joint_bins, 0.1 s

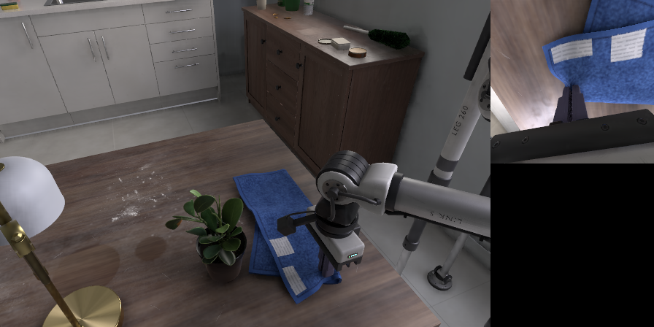R joints -67 90 95 121 93 86 127, 653 48 785, 0 0 -100, -1 -100 0, 3. Torso joints 563. Camera 914 356 1321, -26 -76 -60, -94 35 -3

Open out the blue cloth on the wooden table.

128 133 123 129 121 129 128 0 116
